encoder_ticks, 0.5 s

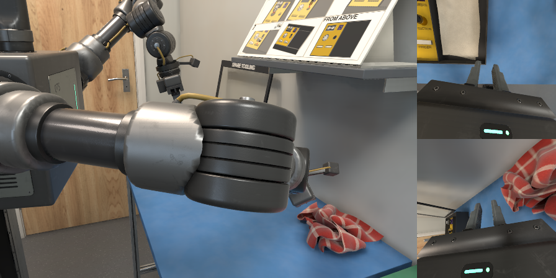R joints 93 34 -115 96 -6 -11 -33, 677 -78 100, 57 67 -48, 22 -69 -69, 22. L joints 137 31 -108 140 -69 18 18, 407 198 232, 25 0 -97, 0 -100 0, 26. Torso joints 644. Base. Camera 317 -718 434, 18 94 -30, 98 -19 1
3100,2437,744,3145,1979,1925,1678,22,3607,2398,825,3638,1264,2247,2253,26,644,0,0,2048

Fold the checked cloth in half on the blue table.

3101,2433,745,3144,1977,1923,1680,32,3608,2401,825,3641,1264,2247,2254,26,644,0,0,1995
